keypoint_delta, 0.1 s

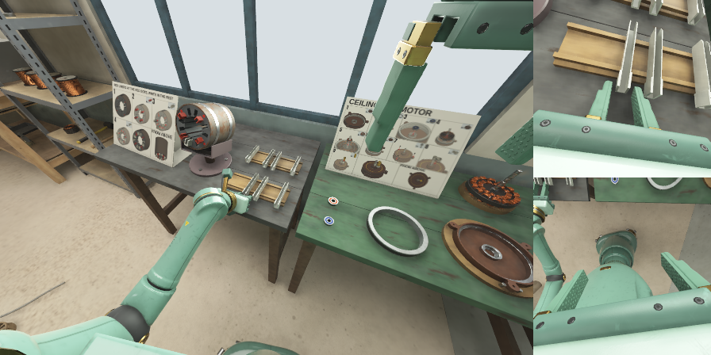R 167 93 141, 0 100 0, 99 0 -16, 110. L -82 510 416, 30 67 68, 92 0 -40, 30. Base. Camera 530, 0 70 71, 100 0 0

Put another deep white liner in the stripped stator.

R500500500 L501502500 B500500500
